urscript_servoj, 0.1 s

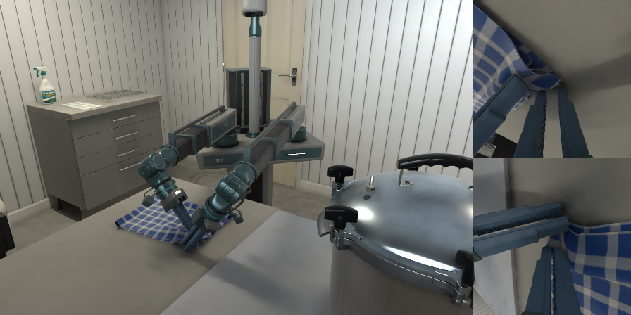R joints 31 96 96 39 -81 -165, 666 -363 33, 45 46 -77, -59 -49 -64, 2. L joints -31 215 216 35 -86 -49, 704 -387 20, -24 -52 -82, 94 9 -33, 13. Torso joints 488. Camera 1536 -403 597, -92 18 -35, 20 98 -1
servoj([0.5353, 0.096, 0.096, 0.6841, -1.4220, -2.8801]) # right
rq_move(248) # right
servoj([-0.5477, 0.215, 0.216, 0.6041, -1.5017, -0.8623]) # left
rq_move(213) # left
set_torso([0.488])

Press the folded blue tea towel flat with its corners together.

servoj([0.5296, 0.096, 0.097, 0.6655, -1.4256, -2.8698]) # right
rq_move(235) # right
